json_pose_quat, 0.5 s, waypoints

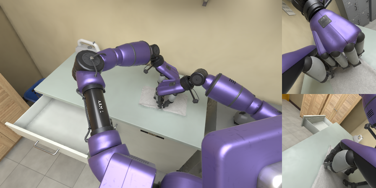R 675 334 927, 0 2 -100, -10 99 2, 0, tips 26 71 219, 38 93 221, 7 88 220, -22 88 213, -49 91 191. L 819 343 929, 0 -1 -100, -10 99 -1, 21, tips 26 -58 218, 37 -105 220, 7 -105 220, -22 -106 213, -48 -109 191. Camera 6 308 1807, 62 18 -77, 34 -94 6
{"right": {"position": [0.675, 0.334, 0.927], "rotation": [0.000, -0.050, 0.999, 0.009], "gripper": 0.000, "thumb": [0.026, 0.071, 0.219], "index": [0.038, 0.093, 0.221], "middle": [0.007, 0.088, 0.220], "ring": [-0.022, 0.088, 0.213], "little": [-0.049, 0.091, 0.191]}, "left": {"position": [0.819, 0.343, 0.929], "rotation": [0.001, 0.051, -0.999, 0.007], "gripper": 0.021, "thumb": [0.026, -0.058, 0.218], "index": [0.037, -0.105, 0.220], "middle": [0.007, -0.105, 0.220], "ring": [-0.022, -0.106, 0.213], "little": [-0.048, -0.109, 0.191]}}

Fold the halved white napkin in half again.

{"right": {"position": [0.674, 0.334, 0.925], "thumb": [0.029, 0.100, 0.208], "index": [0.036, 0.076, 0.214], "middle": [0.008, 0.081, 0.216], "ring": [-0.022, 0.088, 0.212], "little": [-0.048, 0.092, 0.191]}, "left": {"position": [0.819, 0.343, 0.925], "rotation": [0.001, 0.051, -0.999, 0.008], "gripper": 0.013, "thumb": [0.027, -0.064, 0.218], "index": [0.037, -0.100, 0.220], "middle": [0.007, -0.099, 0.220], "ring": [-0.022, -0.100, 0.213], "little": [-0.048, -0.104, 0.191]}}
